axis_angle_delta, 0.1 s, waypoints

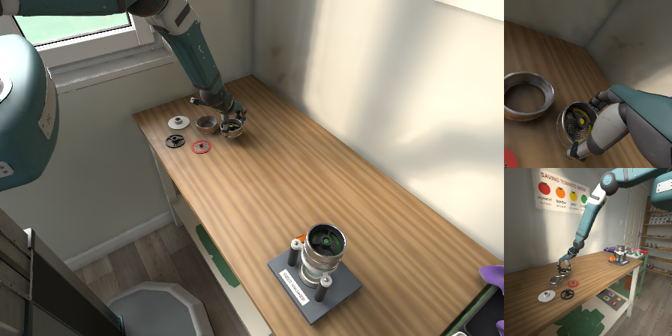R 571 361 44, 0 0 -100, 83 56 0, 73, tips 15 2 125, 21 91 125, 4 88 125. Camera 259 -436 718, 30 62 -72, 90 -43 0

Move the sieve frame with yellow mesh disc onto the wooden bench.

position: 0.0 0.0 -0.9; rotation: 0.51 -0.84 0.21 0.2; gripper: 5.8; thumb: 0.2 2.7 -0.1; index: -0.1 -1.9 -0.1; middle: 0.1 -0.5 0.0
